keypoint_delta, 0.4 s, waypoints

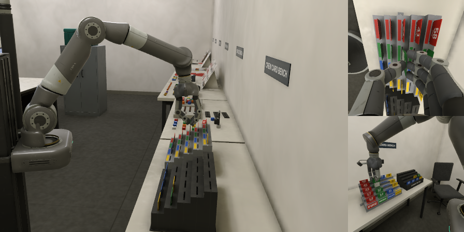R 84 382 1378, 16 99 -1, 98 -16 -7, 0, tips 0 -11 175, 30 9 177, 0 9 177, -30 10 178. Base. Camera 567, 1 26 97, 100 -2 0

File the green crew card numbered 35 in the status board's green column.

R497523501503500498511497497t500510496i500496499m500495498r500496499 B500500500
